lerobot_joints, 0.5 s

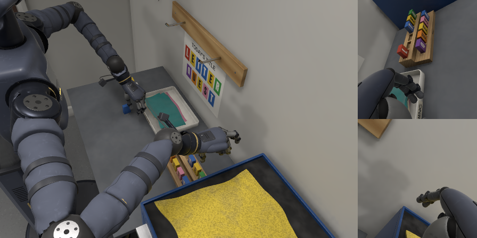R joints 69 89 -76 126 32 -41 64, 529 -364 333, 42 1 -91, 91 2 42, 96, tips 15 -12 123, 24 106 124, 7 106 126, -10 40 66, -22 39 59. L joints 68 56 -106 120 45 -33 23, 401 126 104, 0 0 -100, -52 85 0, 32, tips 15 -24 125, 23 -70 125, 7 -71 126, -10 -41 66, -21 -39 60. Torso joints 745. Base. Camera 179 -794 1011, 30 63 -72, 92 -40 4
{"right_j1.pos": 68.8, "right_j2.pos": 88.8, "right_j3.pos": -76.4, "right_j4.pos": 126.1, "right_j5.pos": 32.3, "right_j6.pos": -41.1, "right_j7.pos": 64.1, "right_grip.pos": 100, "right_thumb_x.pos": 14.6, "right_thumb_y.pos": -12.1, "right_thumb_z.pos": 123.0, "right_index_x.pos": 23.8, "right_index_y.pos": 105.6, "right_index_z.pos": 124.3, "right_middle_x.pos": 6.7, "right_middle_y.pos": 106.1, "right_middle_z.pos": 125.6, "right_ring_x.pos": -10.3, "right_ring_y.pos": 40.0, "right_ring_z.pos": 65.8, "right_little_x.pos": -21.7, "right_little_y.pos": 38.7, "right_little_z.pos": 59.5, "left_j1.pos": 68.0, "left_j2.pos": 55.9, "left_j3.pos": -106.0, "left_j4.pos": 120.1, "left_j5.pos": 45.4, "left_j6.pos": -32.7, "left_j7.pos": 23.3, "left_grip.pos": 33, "left_thumb_x.pos": 14.7, "left_thumb_y.pos": -23.9, "left_thumb_z.pos": 124.8, "left_index_x.pos": 23.5, "left_index_y.pos": -70.3, "left_index_z.pos": 125.2, "left_middle_x.pos": 6.8, "left_middle_y.pos": -70.7, "left_middle_z.pos": 125.6, "left_ring_x.pos": -9.7, "left_ring_y.pos": -40.6, "left_ring_z.pos": 65.7, "left_little_x.pos": -21.4, "left_little_y.pos": -39.2, "left_little_z.pos": 59.8, "t1.pos": 744.7, "forward.pos": 0.0, "left.pos": 0.0, "turn_left.pos": 0.0}

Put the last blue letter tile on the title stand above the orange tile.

{"right_j1.pos": 68.8, "right_j2.pos": 88.8, "right_j3.pos": -76.4, "right_j4.pos": 126.2, "right_j5.pos": 32.3, "right_j6.pos": -41.2, "right_j7.pos": 64.1, "right_grip.pos": 100, "right_thumb_x.pos": 14.6, "right_thumb_y.pos": -12.3, "right_thumb_z.pos": 122.9, "right_index_x.pos": 23.8, "right_index_y.pos": 105.8, "right_index_z.pos": 124.6, "right_middle_x.pos": 6.6, "right_middle_y.pos": 106.3, "right_middle_z.pos": 125.5, "right_ring_x.pos": -10.3, "right_ring_y.pos": 39.9, "right_ring_z.pos": 65.8, "right_little_x.pos": -21.5, "right_little_y.pos": 38.7, "right_little_z.pos": 59.4, "left_j1.pos": 81.3, "left_j2.pos": 64.9, "left_j3.pos": -120.9, "left_j4.pos": 114.6, "left_j5.pos": 96.4, "left_j6.pos": -24.3, "left_j7.pos": -41.7, "left_grip.pos": 33, "left_thumb_x.pos": 14.8, "left_thumb_y.pos": -23.8, "left_thumb_z.pos": 124.8, "left_index_x.pos": 23.5, "left_index_y.pos": -70.4, "left_index_z.pos": 125.2, "left_middle_x.pos": 6.8, "left_middle_y.pos": -70.8, "left_middle_z.pos": 125.6, "left_ring_x.pos": -9.8, "left_ring_y.pos": -40.6, "left_ring_z.pos": 65.9, "left_little_x.pos": -20.8, "left_little_y.pos": -39.0, "left_little_z.pos": 59.4, "t1.pos": 744.6, "forward.pos": 0.1, "left.pos": 0.0, "turn_left.pos": 0.0}
